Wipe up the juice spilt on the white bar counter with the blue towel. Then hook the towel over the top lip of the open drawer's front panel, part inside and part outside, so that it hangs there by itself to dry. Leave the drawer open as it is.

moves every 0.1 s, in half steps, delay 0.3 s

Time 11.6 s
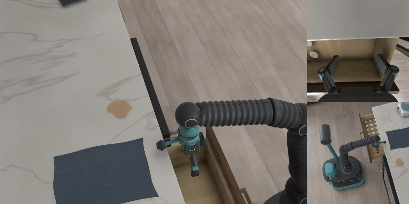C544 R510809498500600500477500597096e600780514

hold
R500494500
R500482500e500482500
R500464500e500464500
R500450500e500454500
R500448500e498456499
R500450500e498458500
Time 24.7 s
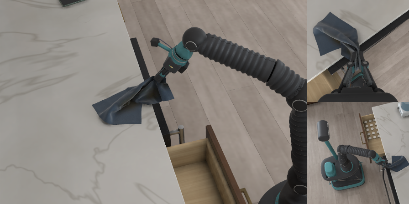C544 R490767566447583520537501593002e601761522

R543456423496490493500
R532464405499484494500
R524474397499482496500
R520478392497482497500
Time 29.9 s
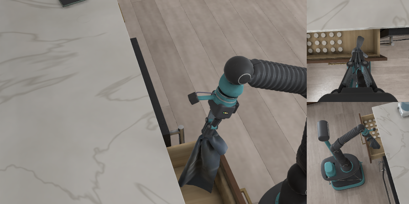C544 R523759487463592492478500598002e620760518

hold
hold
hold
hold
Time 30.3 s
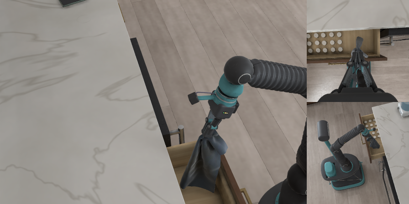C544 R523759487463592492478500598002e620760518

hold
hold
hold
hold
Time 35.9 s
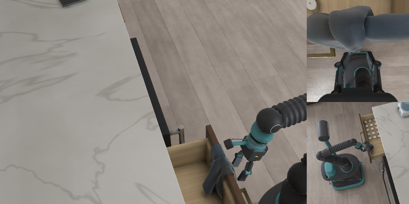C544 R551816494463593491478500597050e662773535

R531438507
R520428505
R511422503
R504428501
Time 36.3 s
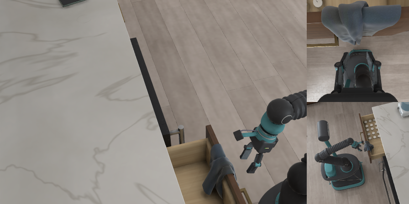C544 R559806496463592491478500598050e666776539

R502442500
R500460500
R500480502
hold
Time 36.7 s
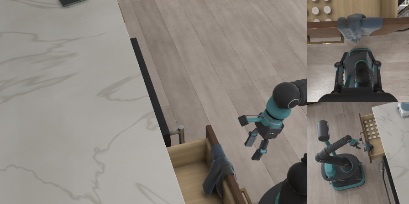C544 R560791496463593491478500597049e663774538

hold
hold
hold
hold
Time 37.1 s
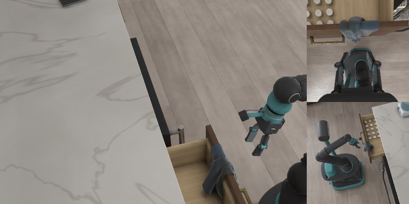C544 R561789496463593491478500597050e662774537

hold
hold
hold
hold
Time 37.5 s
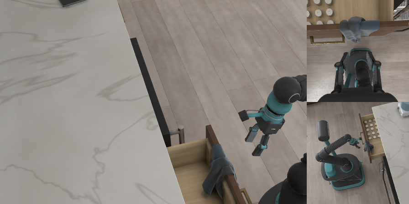C544 R561789496463593491478500597050e662774537

hold
hold
hold
hold
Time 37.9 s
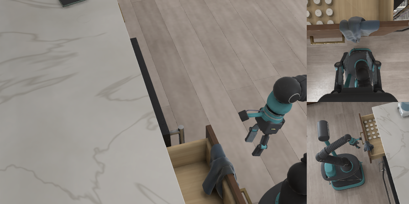C544 R561789496463593491478500597050e662774537

hold
hold
hold
hold
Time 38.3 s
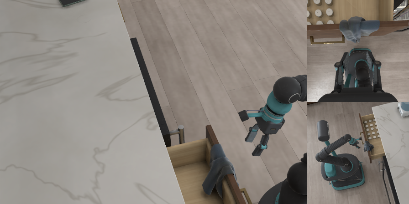C544 R561789496463593491478500597050e662774537

done
